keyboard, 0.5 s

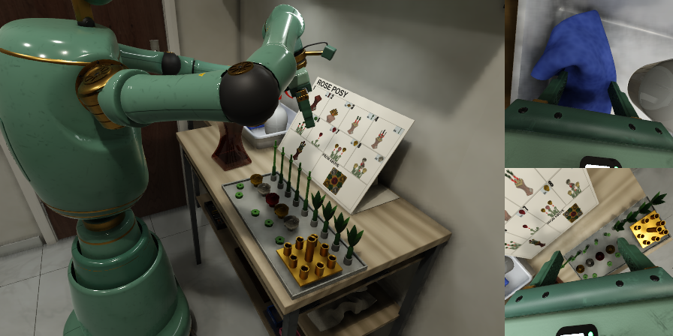R 137 308 740, 34 94 1, 2 0 -100, 94. L 40 563 1304, 35 92 16, 42 0 -91, 70. Base. Camera 1393, 1 53 84, 100 -1 0

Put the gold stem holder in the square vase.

L> a26 r91 s1
